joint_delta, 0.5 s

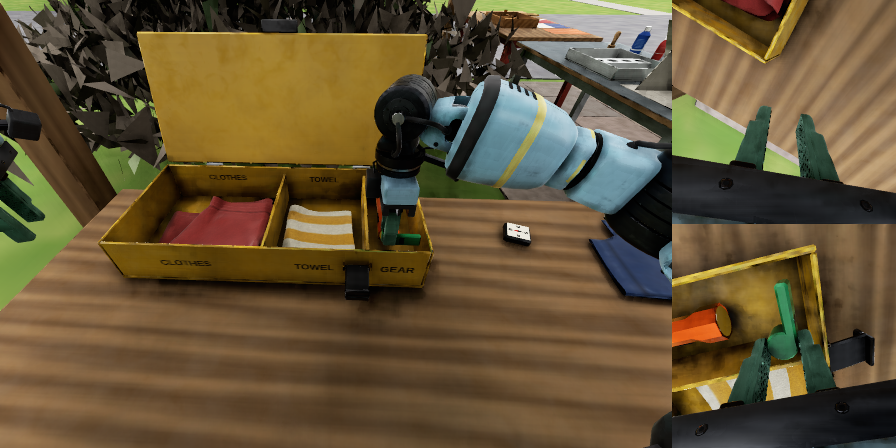R joints 117 36 -79 90 -90 100 -21, 554 -199 109, -6 2 -100, -96 27 6, 28. L joints 124 47 -75 84 84 -99 -54, 608 318 192, 17 0 -99, -99 0 -17, 25. Torso joints 354. Base. Head -14 42. Camera 213 -20 462, 72 -18 -67, -24 -97 0

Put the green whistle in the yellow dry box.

R441497480486473455485490 B500500500
